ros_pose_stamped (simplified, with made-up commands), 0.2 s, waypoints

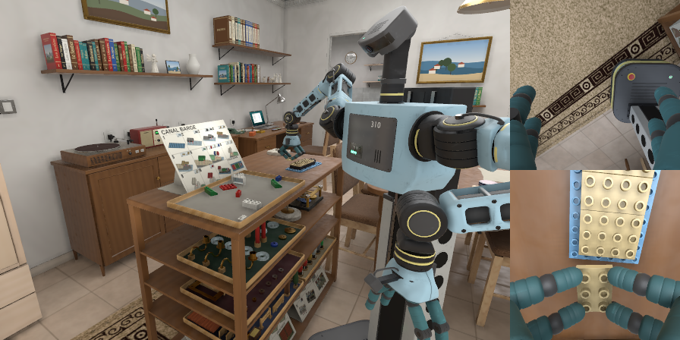R 49 -649 58, 0 -1 -100, -60 80 -1, 19, tips 19 -17 108, 19 18 108, -19 17 108, -19 -17 108. L 282 343 -1, 0 0 -100, 0 -100 0, 112, tips 19 66 131, 19 -66 131, -19 -66 131, -19 66 131. Base. Camera 663 667 421, -29 -92 -27, -95 31 -2
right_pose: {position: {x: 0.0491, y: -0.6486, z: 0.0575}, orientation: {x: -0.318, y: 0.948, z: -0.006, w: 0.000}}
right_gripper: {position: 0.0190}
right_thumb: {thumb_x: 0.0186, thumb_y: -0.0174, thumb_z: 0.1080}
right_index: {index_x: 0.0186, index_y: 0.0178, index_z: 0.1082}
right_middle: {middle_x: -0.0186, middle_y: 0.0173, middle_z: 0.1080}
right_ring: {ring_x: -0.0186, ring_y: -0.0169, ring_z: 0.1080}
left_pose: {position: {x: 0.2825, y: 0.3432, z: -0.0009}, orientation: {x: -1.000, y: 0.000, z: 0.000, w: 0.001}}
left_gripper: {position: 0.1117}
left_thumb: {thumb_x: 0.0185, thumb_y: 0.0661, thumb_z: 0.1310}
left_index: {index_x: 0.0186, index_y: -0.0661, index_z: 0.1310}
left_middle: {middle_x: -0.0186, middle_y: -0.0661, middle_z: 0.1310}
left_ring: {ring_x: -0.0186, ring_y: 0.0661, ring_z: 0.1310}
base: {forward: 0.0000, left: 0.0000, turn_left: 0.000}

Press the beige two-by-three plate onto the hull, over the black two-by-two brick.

right_pose: {position: {x: -0.0319, y: -0.6927, z: 0.0591}, orientation: {x: -0.311, y: 0.950, z: -0.007, w: -0.004}}
right_gripper: {position: 0.0052}
right_thumb: {thumb_x: 0.0186, thumb_y: -0.0161, thumb_z: 0.1075}
right_index: {index_x: 0.0186, index_y: 0.0146, index_z: 0.1067}
right_middle: {middle_x: -0.0186, middle_y: 0.0142, middle_z: 0.1061}
right_ring: {ring_x: -0.0186, ring_y: -0.0144, ring_z: 0.1067}
left_pose: {position: {x: 0.2825, y: 0.3435, z: -0.0011}, orientation: {x: -1.000, y: 0.000, z: 0.001, w: 0.000}}
base: {forward: 0.0000, left: 0.0000, turn_left: 0.001}
